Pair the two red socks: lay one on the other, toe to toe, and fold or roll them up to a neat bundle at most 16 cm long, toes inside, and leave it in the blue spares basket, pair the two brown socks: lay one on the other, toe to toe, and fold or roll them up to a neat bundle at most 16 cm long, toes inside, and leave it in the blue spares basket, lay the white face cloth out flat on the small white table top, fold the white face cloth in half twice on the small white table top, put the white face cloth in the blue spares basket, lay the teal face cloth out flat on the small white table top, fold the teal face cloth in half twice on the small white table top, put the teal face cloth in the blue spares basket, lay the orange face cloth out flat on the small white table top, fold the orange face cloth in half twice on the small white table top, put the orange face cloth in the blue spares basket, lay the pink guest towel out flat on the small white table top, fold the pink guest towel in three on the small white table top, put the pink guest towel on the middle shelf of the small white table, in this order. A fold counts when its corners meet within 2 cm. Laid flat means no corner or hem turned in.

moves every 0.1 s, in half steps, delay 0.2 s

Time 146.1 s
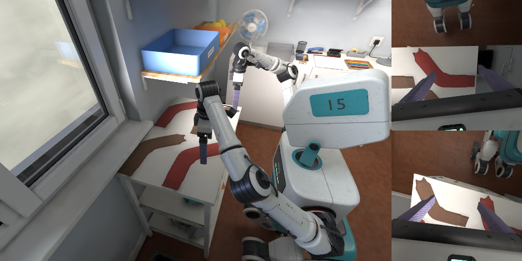C541 R552644473496600498483497401128e615613487 L508646386497600502482501402128e533612325

hold
B500500496
B501500486
B503500471
L500500502 B505500457
B506500446
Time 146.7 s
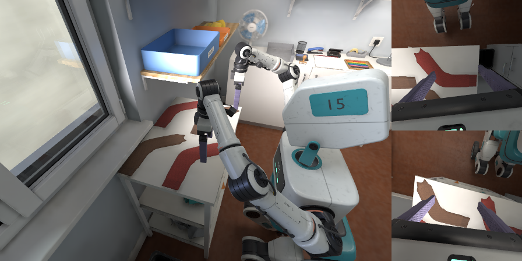C541 R554643475496600498480497402128e617613487 L508646389497600502479502402128e533612327

L502500502 B506500438
B506499432
B507499428
R502502502 B507499428
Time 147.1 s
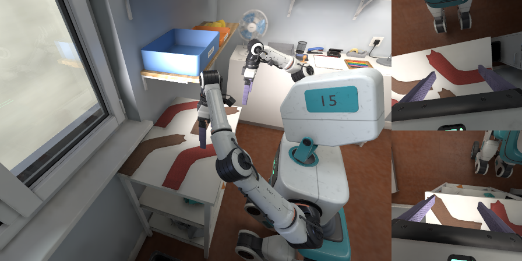C541 R572644484496600499464497407128e634613486 L512646408497600503462501407128e525612341

B507500431
R500500500 L500500500 B506500437
B505500445
B504500455
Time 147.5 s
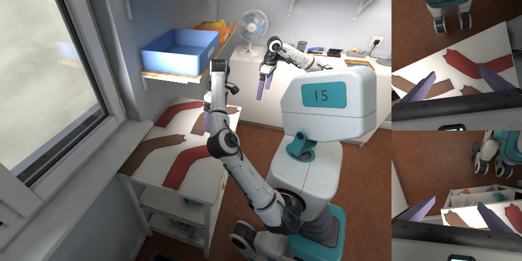C541 R596644492495600500444497417128e657613481 L521646430498600503443501418128e520612362

B503500468
L498500498 B502500483
hold
R498498498
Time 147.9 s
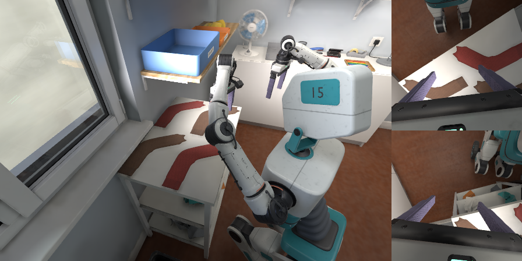C541 R611644494495600500434497425128e672613473 L528646442498600503433501425128e518612377

hold
L500500500
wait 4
Re504496502 Le494494497
R500502500e506494505 L500502500e488490497
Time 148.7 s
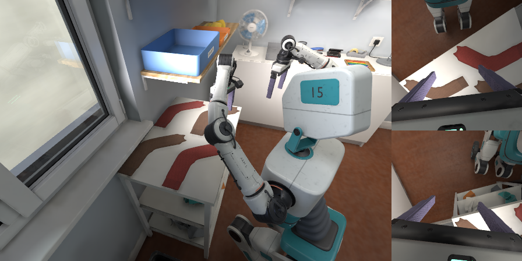C541 R610644494495600500434497425128e672613473 L528646442498600503433501425128e518612377

Re508492505 Le487488495
Re508490505 Le487488495
Re510488505 Le485484494
Re509486507 Le483482494
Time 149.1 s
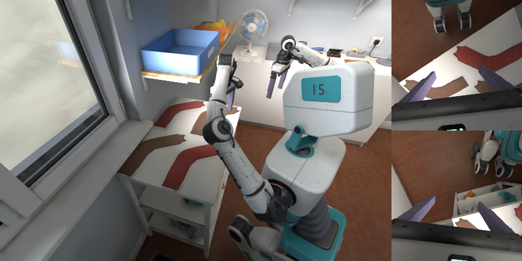C541 R610644494496600500434497425128e673612474 L528646442498600503433501425128e516610376

Re511484507 Le483480494
Re511484509 Le483478494
Re511482509 Le483478494
Re511482509 Le482476496
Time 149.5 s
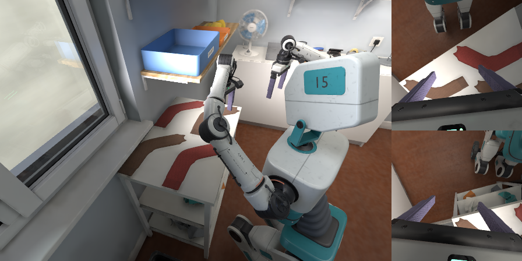C541 R610644494495600500434497425128e675608475 L528646442498600503433501425128e513606375

Re511482509 Le482476496
Re509480509 Le482476496
Re509480507 Le484476496
Re509482507 Le486476497
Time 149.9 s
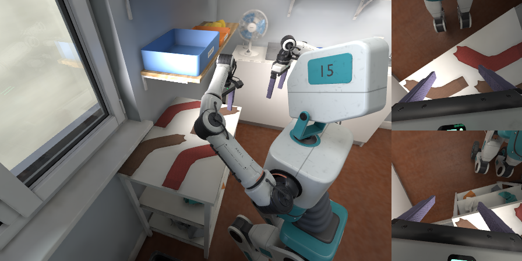C541 R610644494495600500434497425128e677604477 L528646442498600504433501425128e509601374

Re509482507 Le486478499
Re507482507 Le486476499
Re507482507 Le488476499
Re507482507 Le488478499
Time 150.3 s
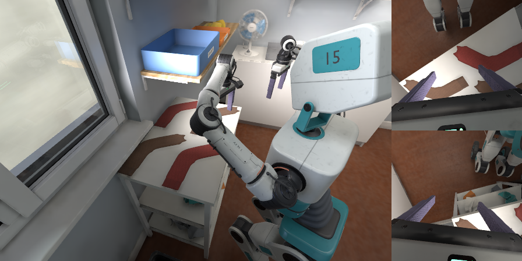C541 R610644494496600500434497425128e679600479 L528646442498600503433501425128e505596374

Re507480507 Le488476499
Re507478507 Le490474499
Re506478505 Le490476499
Re506480505 Le490478499
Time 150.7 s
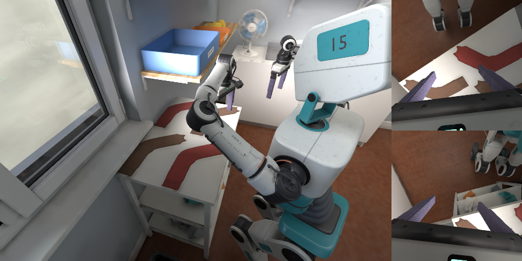C541 R610644494496600500434497425128e680596481 L528646442498600503434501425128e503591373

Re506484505 L500498500e492480501
R500498500e504488504 Le494484499
Re502490502 Le496488500
hold
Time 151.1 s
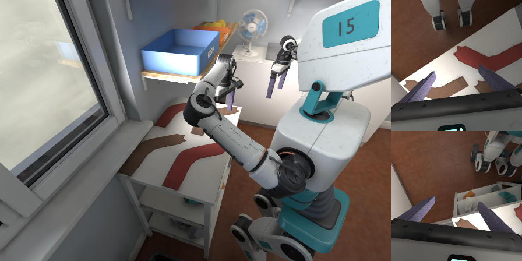C541 R610644494495600500434497425128e682591482 L528646442498600503433501425128e501586373

Re502494500 L500498500e498494500
hold
R500498500
hold
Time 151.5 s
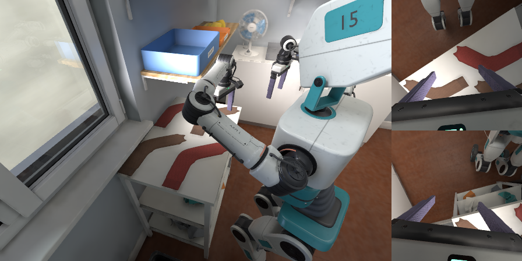C541 R610644494495600500434497425128e682590482 L528646442498600503433501425128e500584373

hold
R500498500500508500500 L498500496500492500500
R498500502500516500500 L497500490500482500497
R498502502500522500500e497508506 L496500483500472500500
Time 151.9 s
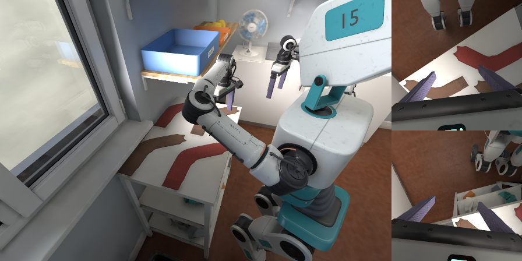C541 R610644494495600500434497425128e682589482 L528646442498600503433501425128e500583373

R498502502500526500497e497518510 L494500481500468500495
R498502504498528500500 L492502481500466500500
R495502506498528500495e493510507 L492502479500464500500
R492502503500528500500 L492502481500464500500
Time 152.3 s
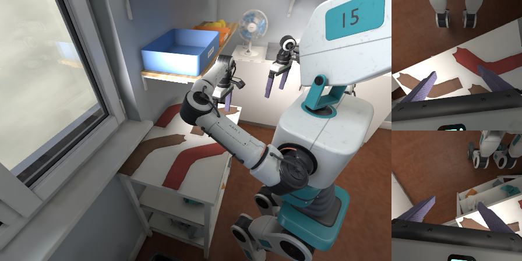C541 R610644494496600501423497436128e681591483 L527646439497600503449502414123e499582370

R492504503500528500500e493508507 L492502483500466498496
R492504503498528500500e489508509 L492504483500466498500
R492504503498528498500e489506509 L492506481498466500497
R490504503498528500500e487506509 L492506483498466500500
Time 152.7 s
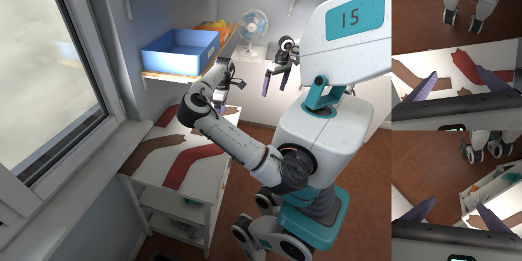C541 R608644495496600501411497454123e680592485 L526646435497600503474502404119e497581366

R486506502498528500497e489506509 L492504483500466500500
R485506504498528500507 L492504483500466500500
R485504504498528500500 L492506483500466500495
R485504504498528500500 L494506485500466500500
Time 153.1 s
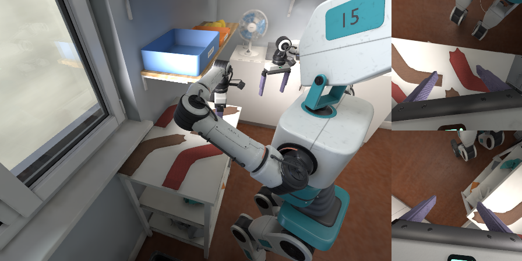C541 R605646495497600500403497475123e677594487 L524648431497600502500502400116e495580362

R483504504496528500504 L493504487500466500500
R483506504496528502500 L491504487500466500500
R483506504498530502500 L491504487500466500495
R481506504498530500500 L491504489500466500500e501490486
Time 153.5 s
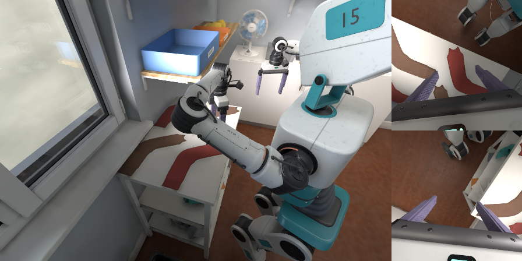C541 R601647496497600499400497496120e674592488 L523649428496600501527502404111e494579359

R479506504496528500505 L491506491500466500497
R479506506496528502500 L491508491500466500500
R479504506496528504500 L491508493500466500497
R479504506496528502500 L491506493500464500500
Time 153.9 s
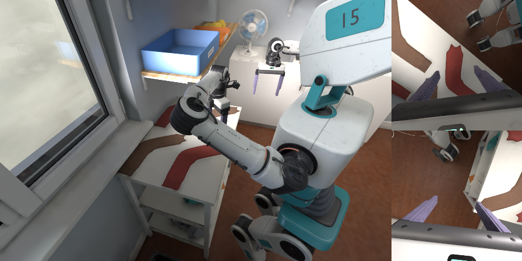C541 R597648497497600497402498519115e671591489 L521650426496600500551502414103e494578356

R477506506496528502500 L491506493500464500497
R475506507498530504500 L490506495500466500500
R477508508498530504496e489508507 L490506497500466500497
R475508509496528504500e489508507 L490504497500466500500
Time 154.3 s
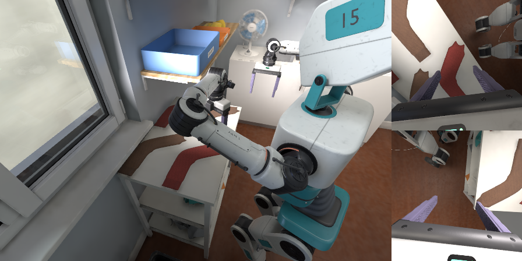C541 R592649499495600494408497540115e668590490 L519652424496600499572502431097e493577353

R475506509496526504500 L490504499500468500500
R485502504498516502506 L494504499500480500500
R496500502
R500500500
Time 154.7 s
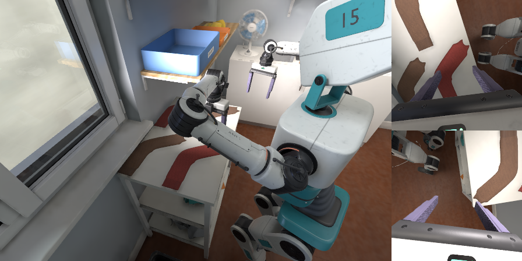C541 R586651501491599493419497559111e665590491 L517653424497600498588502452094e493576352

hold
hold
hold
R489502505498514502500 L496504498500486500497
R479504508498526502503 L492508497500472500494
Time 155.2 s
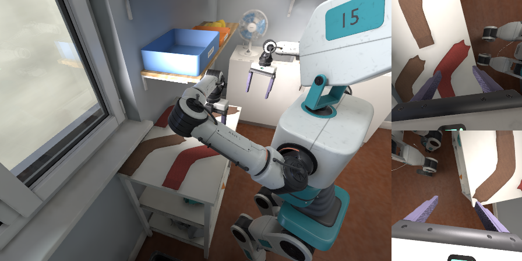C541 R585651501490599493421497561111e665590491 L516653424497600498589502454094e493576352

R473504509496530504500 L490510499500466500500e504492498
R473504511495530506497 L490508503500466498497
R472506513495530506500 L487506507502466498500
R470506513495528506493 L483506508504466498496
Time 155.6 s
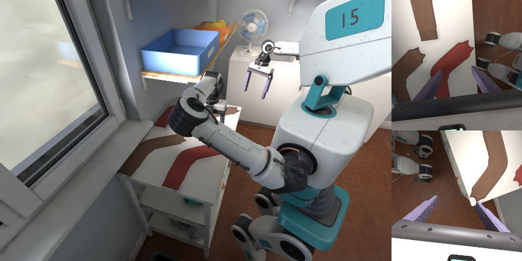C541 R581651503487599492433497575114e663590491 L515655424498600497596501474085e494576352

R468508513497528508500 L477508510508466501500
R470508515497530510500 L475508511510466501497
R468508515495528510500 L472508515512468501500
R466508513495528512500 L470508519512468501496
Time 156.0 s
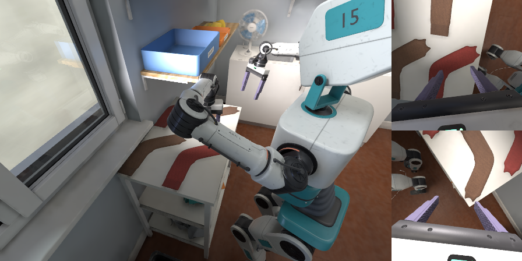C541 R574653507481598493452497588107e661590492 L510656426499600501600501500078e493576351

R464508512497528512500 L466510520514468501500
R466506514497526512503 L464508518516468504497
R464506516497526514500 L462508514515470506500e500494484
R464508516499526514497 L460506514515470506496e502492484
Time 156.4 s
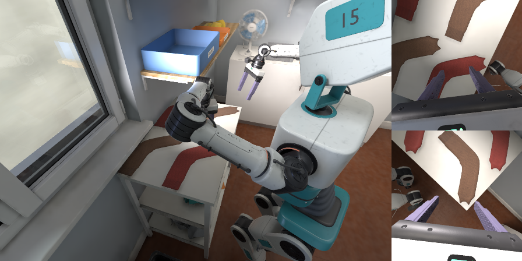C541 R567655510472596495472497596107e660592493 L503658431497599510597501525071e492577348

R464510516499526514500 L461506512517470508500
R464510516498526516493 L459506510517472510496
R464510518500524516500 L457506511517472510500
R464510518500524516497 L456508513517472510497
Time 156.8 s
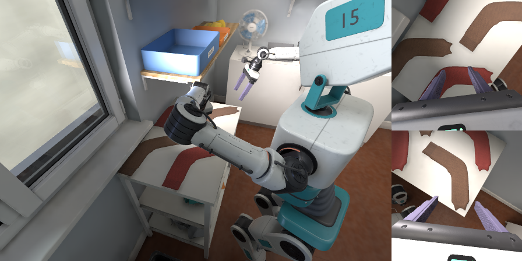C541 R559656514461592500492497600110e660593493 L494660434488597521589501546063e492576345

R460510518502524516500 L456508513517472512500e498502500
R460510518502526514500e491512505 L458506514517472514496e496510504
R460508518502526514500 L458506516515472514500e497510512
R460506518504524517500 L456508515514472516496e496512518
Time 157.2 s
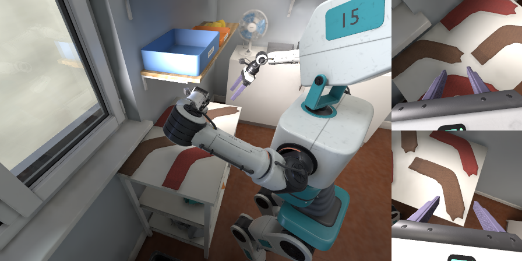C541 R551658519452587509511496599101e659594494 L485661437475592529577500564056e492576343

R458508518504524517500e485508504 L456508515514472518500e497512524
R460510514504524517503e483516506 L458510514512472515500e497516528
R467508511505520513500e483510504 L464508514511478513500e499514526
R477504508503514510500 L473504509507484511500e500510520
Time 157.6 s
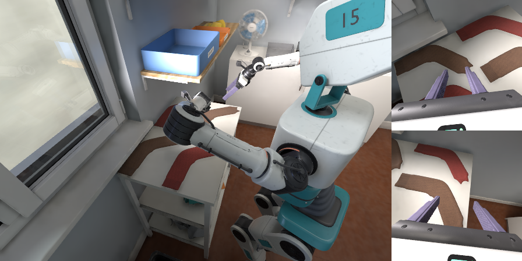C541 R542660522445581521530496595101e655596495 L475663441458585532561501579052e491578347

R487502505 L485502504503492506500e501504512
R498500502502502502496 L496500502502498502503
R500500500
hold
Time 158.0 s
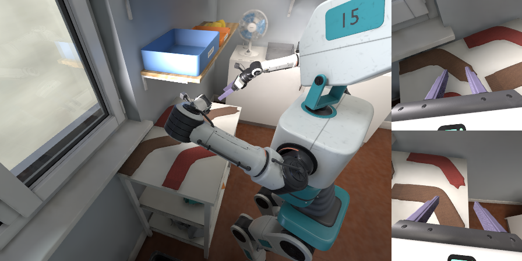C541 R538661524442577527539496592104e652597496 L470664443450581531553500585052e491581351

hold
L500500500500500500495
hold
hold
R485508506500498502491 L494506519502500504505
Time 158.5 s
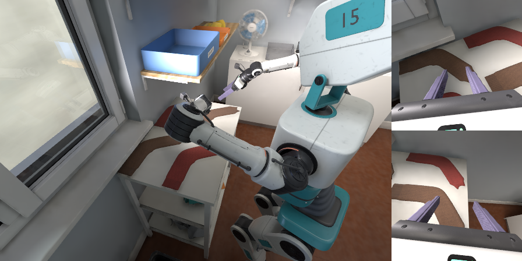C541 R538661524442576528539496592100e652597496 L470664442450581531553500585055e491581351

R470516515502498504478 L483512542505500509500
R455524523503498506500 L476520560507500511500
R447524526503496508467 L470524569507500511500
R445524526503496508500 L466528577507500511500
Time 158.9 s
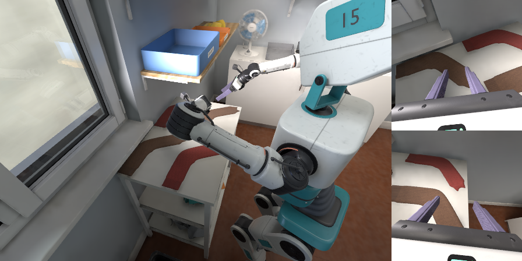C541 R534664526440575528538496592100e650598497 L468665449447578533553500585050e491582355

R447524526503498506483 L461532578507500511500
R445526526503500506500 L458532572507502511500
R445528524501500506494e442520498 L457530568507502509500
R445530522501500506500e440522496 L451530565505500507500
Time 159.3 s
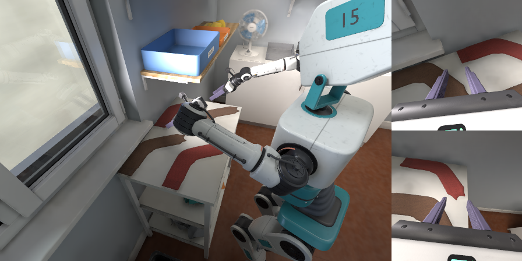C541 R522669532436571528536496593061e639602498 L460672465441572536552500585050e494591369

R445530522504500504496 L447534565503500506500
R448530521504500504500 L447534561504502504500
R452530519502500504500 L449534559504502504500
R460526516 L459526548
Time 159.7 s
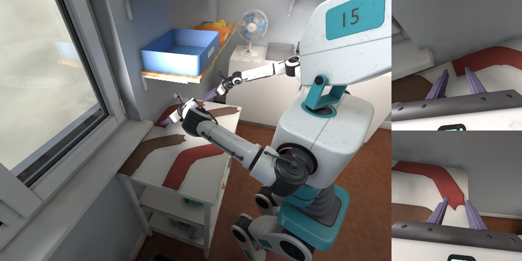C541 R510676537433569529536496593051e626608497 L449679479438569538552500585050e499604381

R471520511502500502500 L470520535
R483510506 L480510518
hold
L498498502
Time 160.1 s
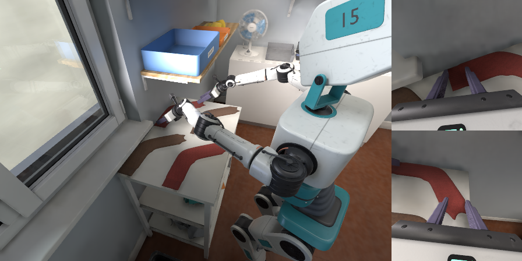C541 R502681540432567529536496593051e616615495 L441685489437568539553500585050e508619391

hold
hold
R500504500 L500504502
R500508498 L501506506
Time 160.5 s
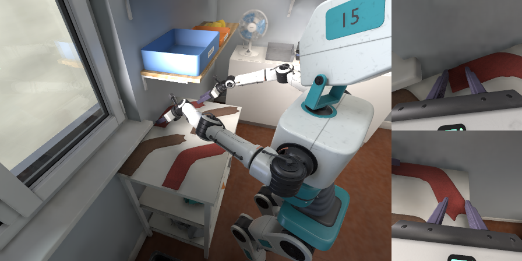C541 R502681540432567529536496593051e616616495 L441685489437567539553500585050e510621392

R498510498 L503506508
R498510498 L503506508
R498508500 L500506504
R500504500
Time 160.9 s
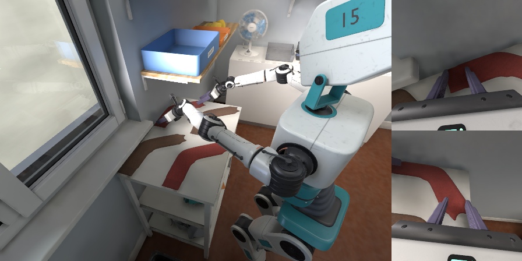C541 R502683540432567529536496593051e615617494 L441686490437567539553500585050e512623394

hold
L500500500
hold
hold
R500502500 L500502500
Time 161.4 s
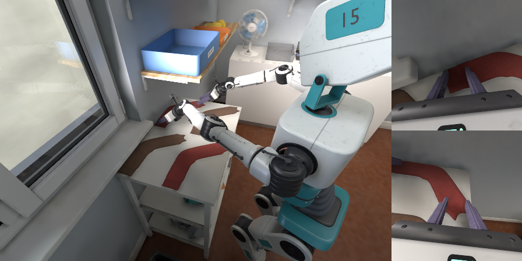C541 R501684539432567529536496593051e615617494 L441686491437567539553500585050e514624395

R500506500 L500504500
R500508500 L500506500
R500506500 L500508500
R500506500 L502508500
R500508500 L500506500
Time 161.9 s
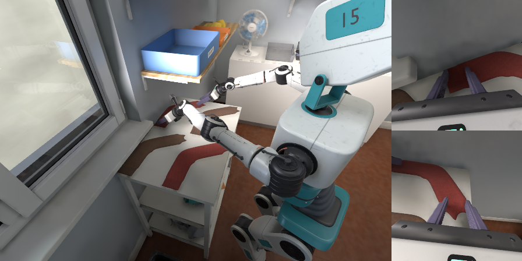C541 R502685540432567529536496593051e615618494 L441687491437567539553500585050e514625395

R500508500 L500506500
R498506500500500500497 L500506502
R498506500500500500509 L500506502
R500508500 L500508500
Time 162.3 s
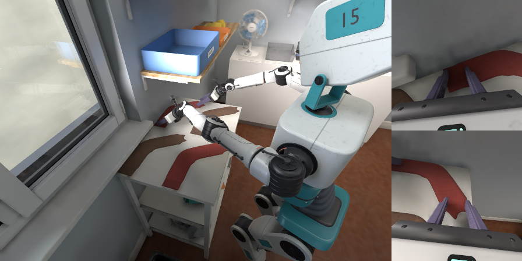C541 R502686540432567529536496593051e614619494 L441689491437567539553500585050e515626395

R500508500
L502508500
hold
hold
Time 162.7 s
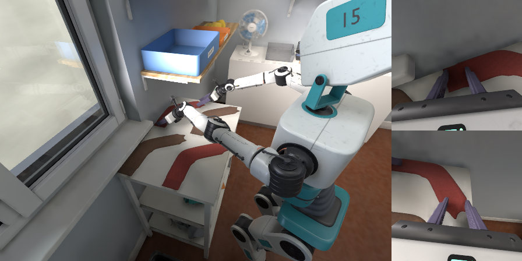C541 R501686540431567529536496593049e614620494 L441689491437567539553500585050e517628396

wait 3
R500510500 L500510498
hold
R502512500
R502512500500500498494 L502510500498500498494
hold
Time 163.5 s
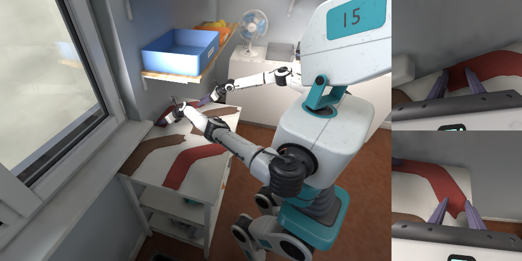C541 R501686540431566529536496593050e614620494 L441689491437566540553500585050e517628396

R500512500498500498500
L500510498
hold
R502514498
